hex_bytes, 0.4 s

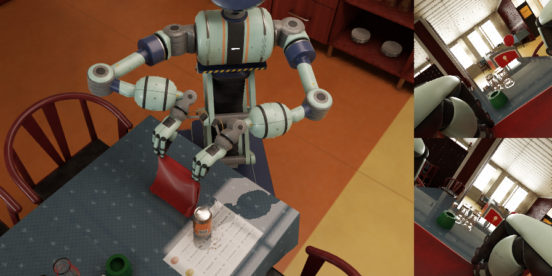R -152 1223 927, -27 90 -35, -56 -44 -70, 0, tips 16 40 125, 25 51 126, 6 50 125, -10 43 56. L -26 1218 821, -31 89 -33, 62 45 64, 0, tips 14 -38 126, 23 -49 125, 2 -47 125, -10 -43 56. Camera 1384, 1 78 63, 100 -1 0

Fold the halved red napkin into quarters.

7DB50989F8DE7D4820FFF80080080080080080080080080080080080082FAC987E7567F87FBFE6800800800800800800800800800800800800
